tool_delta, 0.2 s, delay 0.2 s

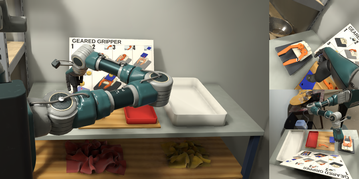R -229 558 1185, 0 100 1, -46 -1 89, 48, tips 15 4 124, 15 90 125, 6 43 74, -10 40 66, -22 39 59. Base. Camera 656, 3 41 91, 100 -7 0

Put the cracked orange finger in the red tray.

R536536489499500584499t500500500m500500500r500500500l500500499 B500500500
